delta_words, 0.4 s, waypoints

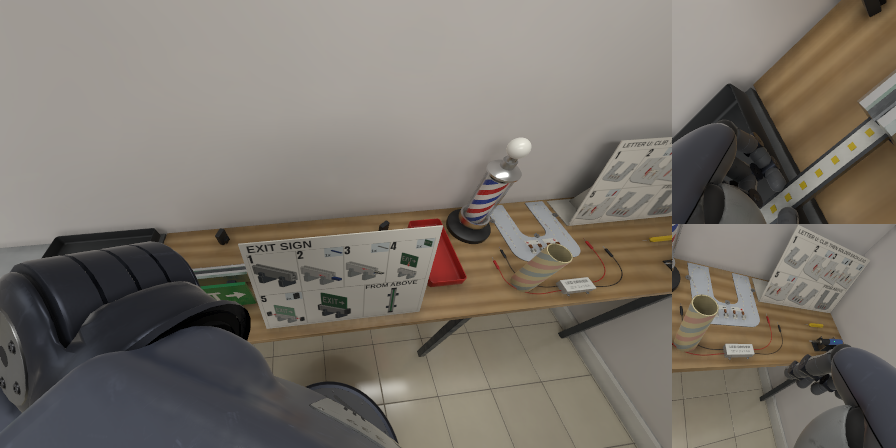R 546 337 50, 0 100 0, 56 0 83, 96, tips 15 -12 123, 21 106 124, 4 106 125, -13 107 122, -28 104 102. L -557 664 307, -3 99 -13, 6 -12 -99, 7, tips 18 -31 106, 18 -62 108, 6 -45 63, -10 -43 56, -22 -41 51. Base. Head 34 52. Camera 725, 0 79 62, 100 0 0

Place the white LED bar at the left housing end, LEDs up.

R right 0 L right 16 up 1 away 3 tipnear 1 cw 1 close 7t499497498i501505497m500500500r500501500l501501501 B500500500
